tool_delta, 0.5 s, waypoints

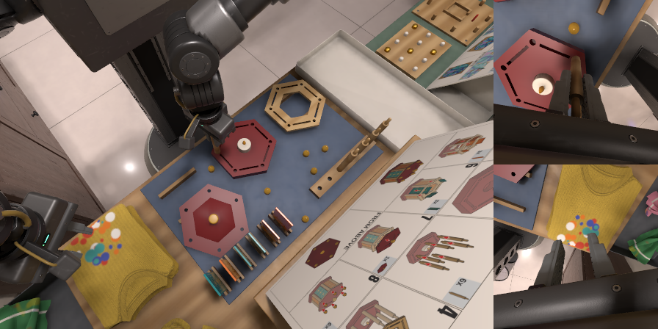R -294 462 38, 0 100 0, -23 0 -97, 31. L -89 591 299, -1 100 0, -79 -1 62, 15. Base. Camera 703, -1 93 36, 100 1 0

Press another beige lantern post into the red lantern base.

R500500500 L501500502501499500513 B500500500
